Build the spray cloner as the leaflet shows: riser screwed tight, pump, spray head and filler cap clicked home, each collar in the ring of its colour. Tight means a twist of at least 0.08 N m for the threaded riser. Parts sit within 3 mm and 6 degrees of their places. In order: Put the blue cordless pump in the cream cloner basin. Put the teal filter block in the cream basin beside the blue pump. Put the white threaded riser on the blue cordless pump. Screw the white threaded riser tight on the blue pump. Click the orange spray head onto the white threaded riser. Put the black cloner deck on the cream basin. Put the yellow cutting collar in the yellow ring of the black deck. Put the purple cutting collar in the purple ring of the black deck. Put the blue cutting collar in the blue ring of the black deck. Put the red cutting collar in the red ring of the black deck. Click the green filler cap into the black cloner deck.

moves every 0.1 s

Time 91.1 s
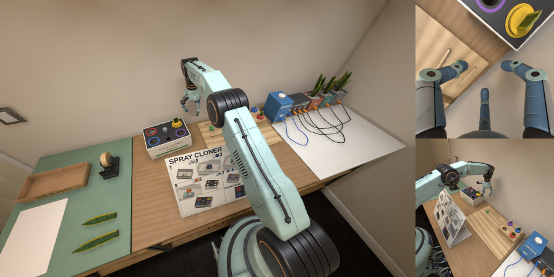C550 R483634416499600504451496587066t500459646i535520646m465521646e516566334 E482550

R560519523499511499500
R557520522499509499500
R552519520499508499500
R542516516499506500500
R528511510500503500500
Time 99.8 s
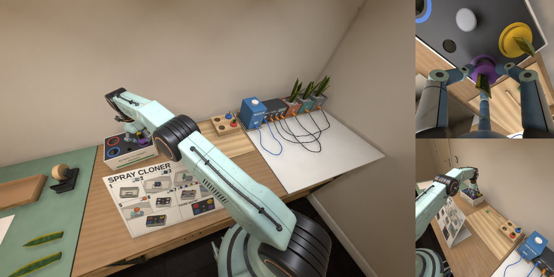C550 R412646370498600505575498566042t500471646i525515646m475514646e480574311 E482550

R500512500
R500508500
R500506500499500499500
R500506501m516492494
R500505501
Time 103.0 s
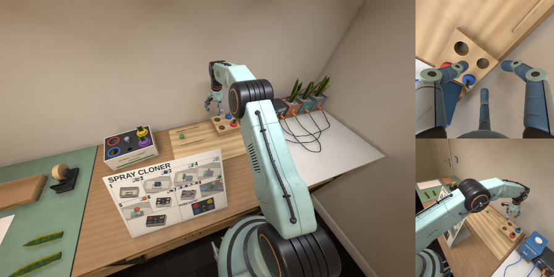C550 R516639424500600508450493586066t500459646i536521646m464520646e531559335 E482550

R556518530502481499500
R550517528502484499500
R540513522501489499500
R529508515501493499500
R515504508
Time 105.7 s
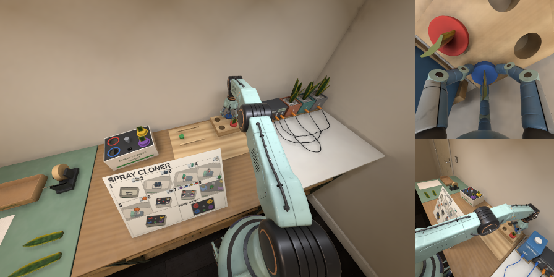C550 R537662436500600510432493573042t500470646i526515646m475514646e543586345 E482550

R500491501m516490493
R500478501t500512496i485492494m515491494
R498462499500501500500i486492494
R494451496500503500500m514491494
R482450488500507500500t500511496
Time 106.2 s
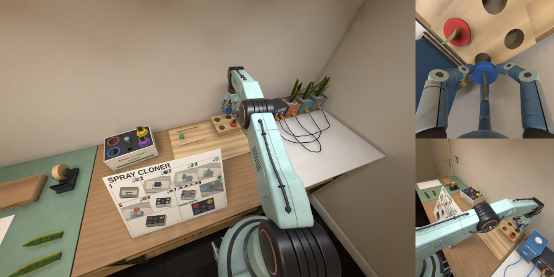C550 R536646436500599510433492574042t500471646i525514646m476514646e542579344 E482550

R470457478500510500500
R458467469500512500500
R451480464500513500500
R450488463499514500500
R451490464499514500500
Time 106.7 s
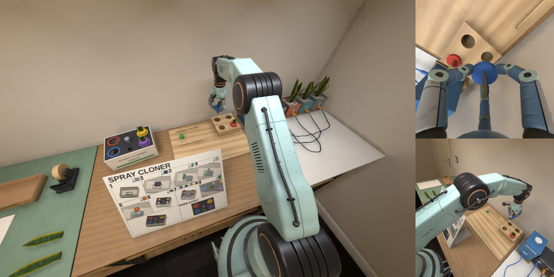C550 R514631420502599510452492587042t500470646i525514646m475514646e531551331 E482550

R451490464499514500500
R451489464499514500500
R452489466500512501500
R455491469500510501500
R465493476499507500500
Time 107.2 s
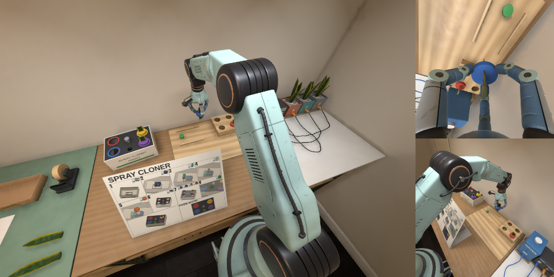C550 R488626401504599510474491596042t500470646i525514646m475514646e520540319 E482550

R477495485499503500500
R488498492
hold
hold
hold
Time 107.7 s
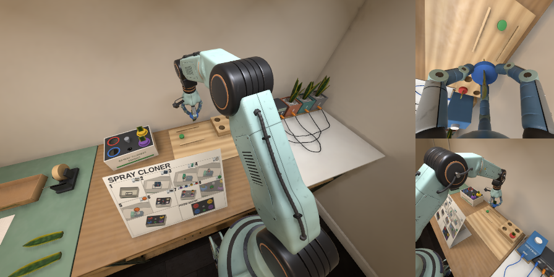C550 R482624397505599509476492597042t500470646i525514646m475514646e517539316 E482550

B500502500
B500506500
B500513500
B500520500
B499525500
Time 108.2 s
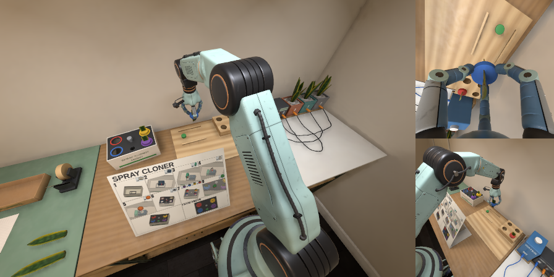C550 R481624397504599509476492597042t500470646i525514646m475514646e517539316 E482550

B499529500
R499500499500501500500 B499532500
R500500500 B499534500
B500535500
B500533500
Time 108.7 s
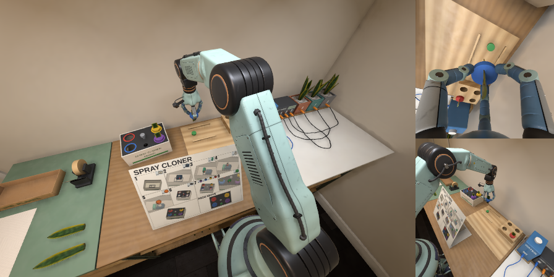C550 R482624397505599509477492597042t500470646i525514646m475514646e517539317 E482550

B499530500
B499526500
B500521500
B500515500
B500508500
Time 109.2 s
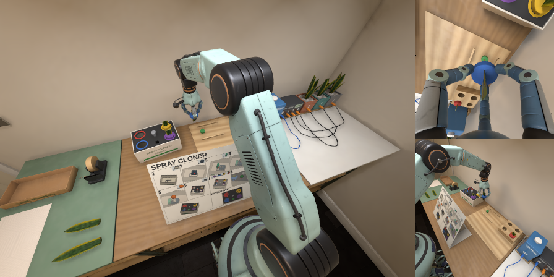C550 R482624397505599509477492597042t500470646i525514646m475514646e518539317 E482550

hold
hold
hold
hold
hold
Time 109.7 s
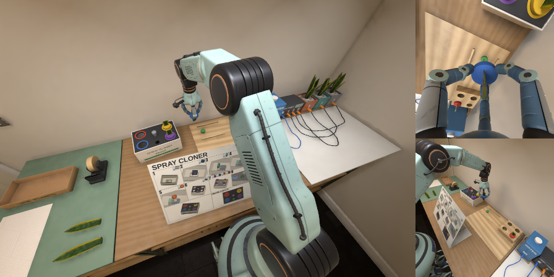C550 R482624397505599509477492597042t500470646i525514646m475514646e517539317 E482550

R489499494t500512496i487491495
R477498488500501500500
R461498481500503500500
R448499476500504501500
R440499472500505501500
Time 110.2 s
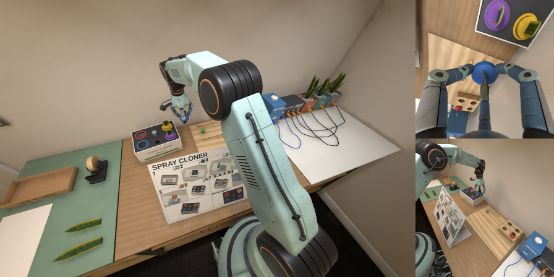C550 R466624389504600509481492598042t500471646i526514646m476514646e510540313 E482550

R438498471500506501500
R439499471501506501500
R439503472501506501500
R439507473500506501500i487492495m513491495
R440512474500506502500
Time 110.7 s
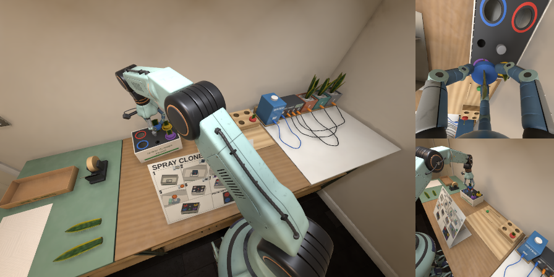C550 R432624374505599509492491599042t500471646i526514646m476514646e492551309 E482550

R442519477500505502500
R448524481500504501500
R468526489
R487525495
R497514499501500501500t500511497
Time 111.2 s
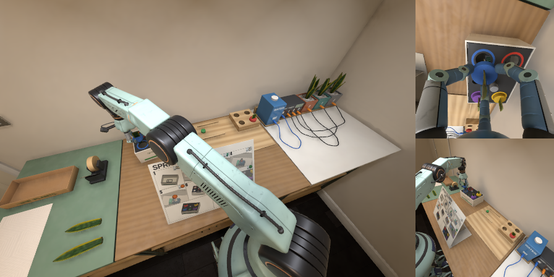C550 R411637365504599509498491600042t500471646i526514646m475514646e478572307 E482550

hold
R500500501m512492495
Rt500510496i488493495
Ri489493496m511493496
Rt500509497i489494496
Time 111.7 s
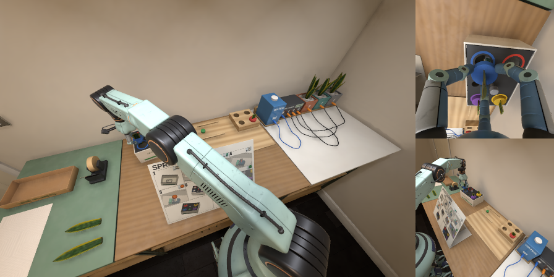C550 R410638365504599510498490599042t500470646i526514646m475514646e478571307 E482550

Rt500510497i489493496
R501499500t500511496i487493495m513492494
hold
Rm512492495
Ri487492495m513492495
hold
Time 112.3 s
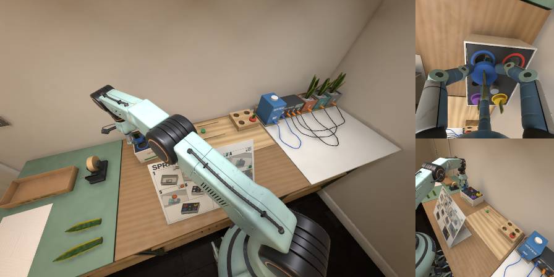C550 R410638365504599510498490599042t500470646i525514646m475514646e478570307 E482550

R501504501499502500500
R503509502498505499500
R503514503499505499500
R501518502499502499500
R500517500
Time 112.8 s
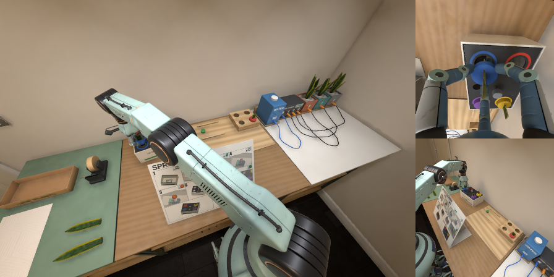C550 R412643366505600508504492600042t500470646i526514646m475514646e478575309 E482550

R500514500
R500510500
R500508500
R499506500
R500504501
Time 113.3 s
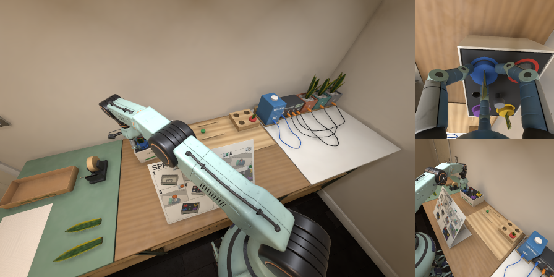C550 R411649366506600507503492600042t500470646i526514646m476514646e477577309 E482550

R500502500
R500501500
hold
Rt500512496i486492494m513491494
hold
Rt500506498i493496497m507495497
R500500500t500499500i500500501m500500501
R500499500t500498500i502501500m498501500
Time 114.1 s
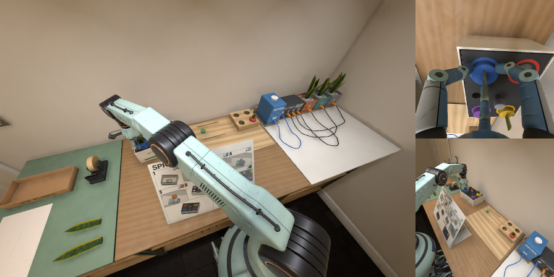C550 R411649366506600507503492600043t500470646i527514646m475514646e477577309 E482550

Rt500496500i503502500m496502500
R500492500t500490500i508505499m490506499
R500481501i508505500m490506500
R505469503500499500500t500495500m493504500
R514460505499497499500
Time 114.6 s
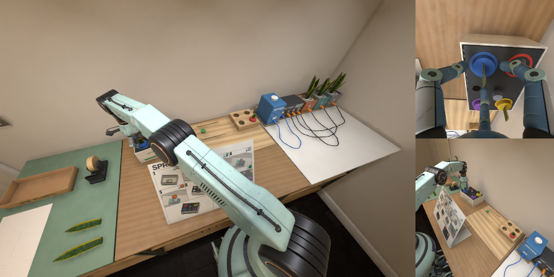C550 R412642367505600508503492600064t500459646i535519646m465520646e478574309 E482550

R530464511499493499500
R547480518499488500500i500501500
R559493522499484500500
R561499523499482500500
R562500524499479500500
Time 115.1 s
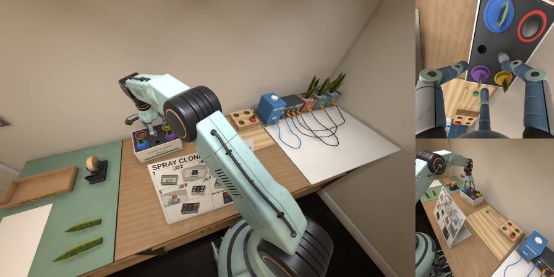C550 R437632376504600507479494598066t500459646i535521646m464520646e494550311 E482550

R561500523499477500500
R560499522499476500500
R561498523499475499500
R561499523499474499500
R559500522499473499500
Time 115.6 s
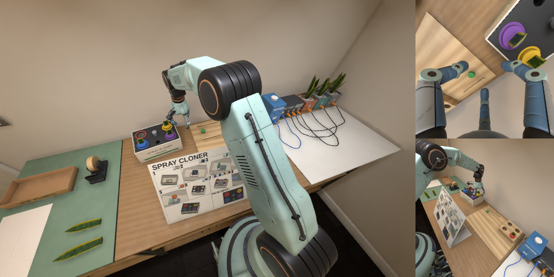C550 R471631388500600506438495578066t500459646i535521646m464520646e513540315 E482550

R558500523499472499500
R559500524499471499500
R559501523499471499500
R559502522499471499500
R558503521500471498500
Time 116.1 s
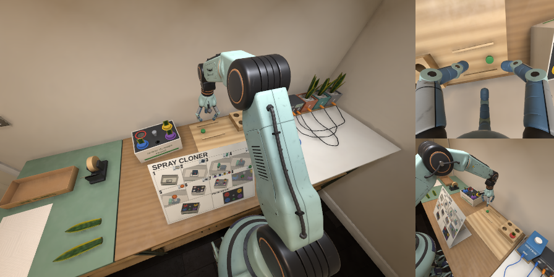C550 R503632401498600504406497535066t500459646i535521646m464520646e528539321 E482550

R559506521500471498500
R560509522500472498500
R561511523500473499500
R560512522500474499500
R558513522500475498500
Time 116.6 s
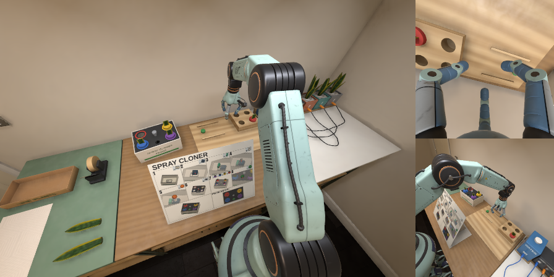C550 R536637413498600502401498484066t500459646i535521646m464520646e542547329 E482550

R557513523500477498500
R557512525501479499500
R557512524501481499500
R557514523501483499500
R549513520501486499500
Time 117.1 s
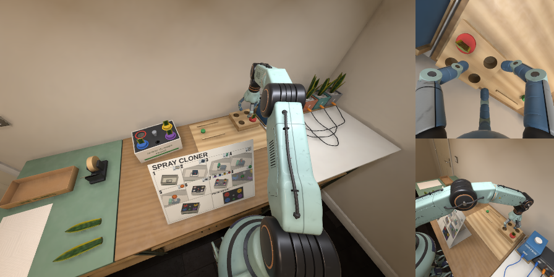C550 R567643425499600502415500448066t500459646i535521646m464520646e557566339 E482550

R538510515501490499500
R522505509501495499500
R509502504
hold
hold
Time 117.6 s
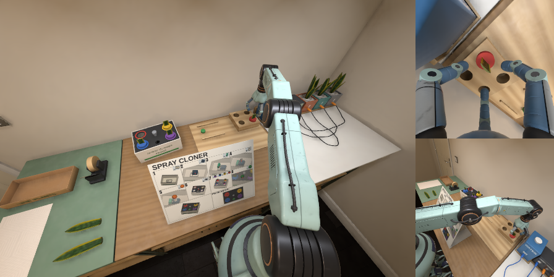C550 R579646430499600502420501440066t500459646i535521646m464520646e564580343 E482550

R500507500
R500516500t500504499i494496499m506497499
R500526500499500500500t500503500i498498500m503499500
R500532500t500506500i493496499m508496499
R500530500t500499501i500500501m500500501
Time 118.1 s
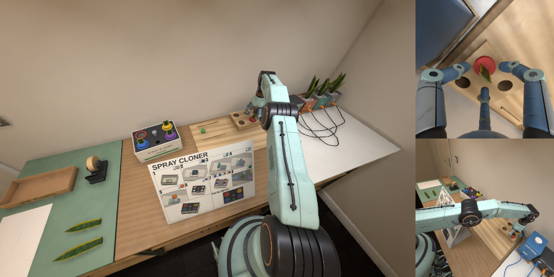C550 R579656429500600502420501440057t500463646i532518646m469518646e564584344 E482550

R500520500t500499501i501501501
R500509501
hold
hold
hold
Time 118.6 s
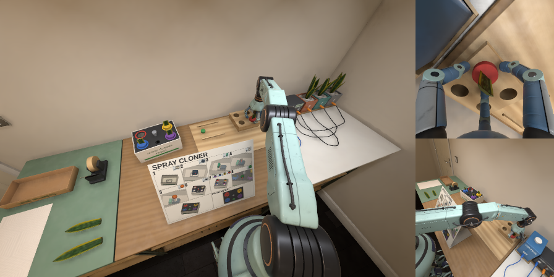C550 R579662430500600502420501440059t500462647i532519647m468519647e564587344 E482550

R500501499t500506500i495497500m505497500
R500502499
R500502499t500506500i495497500m505497500
Rt500505500i495497500m504497500
Rt500504499i496498499m504498499
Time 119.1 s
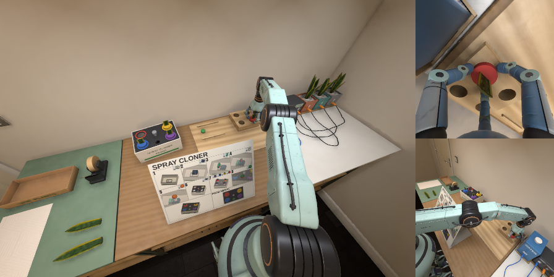C550 R579662429500600501420501440046t500469647i528516647m473516647e564586344 E482550

Rt500509497i489494496m511493496
Rt500514494i483490493m518489492
R500499500i485491494
R500490501m516490493
R500478501t500512496i487493495
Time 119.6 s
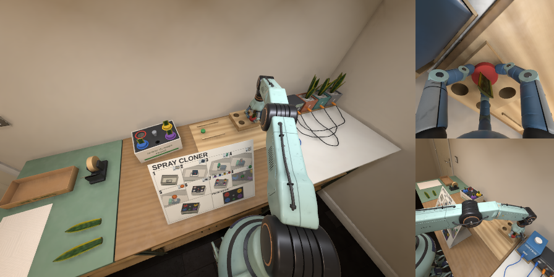C550 R579659429500600502420501440042t500471646i525514646m475515646e564585344 E482550

R499462499i486492494
R495451496t500513496m516489493
R481450493500499500500
R465458490
R453468488499498500500
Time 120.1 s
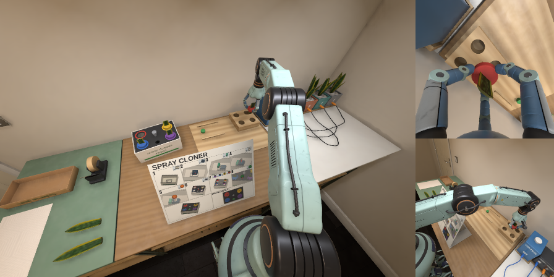C550 R568636426500600502421501439042t500471646i525514646m475515646e559567340 E482550

R446478488499498500500t500512496i487493495m515490494
R442486487500498500500
R442490485500498500500
R440490484t500511496i488493496m514490494
R441491485499498500500
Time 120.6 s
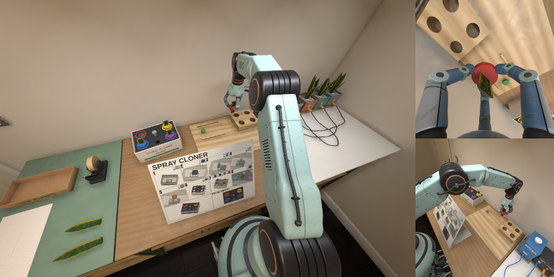C550 R536629418500600502423502436042t500471646i525514646m475515646e543552333 E482550

R443492485
R448492486500499501500m513490494
R461494489500499501500
R474496493i489493495
R487498497
